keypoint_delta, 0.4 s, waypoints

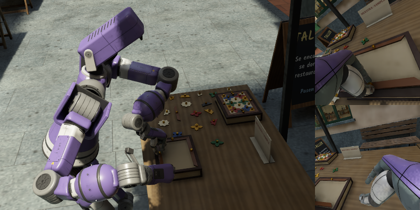R -59 923 1070, -2 70 71, 100 0 2, 15, tips 15 26 124, 15 68 125, 6 44 74, -10 40 66. L -81 1062 1372, 0 100 0, -85 0 -52, 1, tips 15 -34 124, 17 -56 126, 6 -45 63, -10 -43 56. Base. Camera 1135, -4 51 86, 100 9 0

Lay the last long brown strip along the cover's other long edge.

R500500500504500500495500500t500500500i500500500m500500500r500500500 L500504501504499502497499497t501491498i501510497m500500500r500500500 B500500500
